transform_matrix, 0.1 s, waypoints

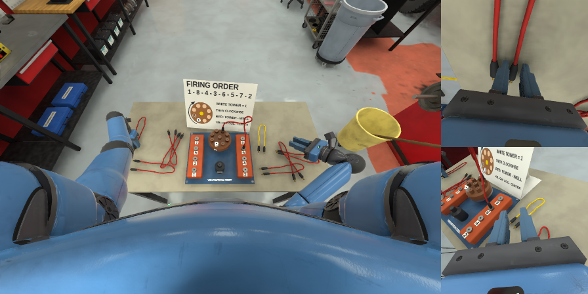R 432 -348 221, 66 61 -44, 68 -73 0, 23. L 524 533 14, -16 1 -99, -5 -100 0, 23. Base. Head 0 63. Camera 93 0 832, 45 0 -89, 0 -100 0
right matrix: 0.325 0.682 0.655 0.432 0.303 -0.731 0.611 -0.348 0.896 0.000 -0.444 0.221; gripper: 0.023
left matrix: 0.986 -0.047 -0.158 0.524 -0.047 -0.999 0.008 0.533 -0.158 -0.001 -0.987 0.014; gripper: 0.023
base: 0.000 0.000 0.000
head: 0.000 1.099

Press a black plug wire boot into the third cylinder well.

right matrix: 0.322 0.686 0.653 0.432 0.316 -0.728 0.609 -0.349 0.892 0.010 -0.451 0.220
left matrix: 0.986 -0.048 -0.159 0.523 -0.047 -0.999 0.008 0.533 -0.159 0.000 -0.987 0.013
head: 0.006 1.097
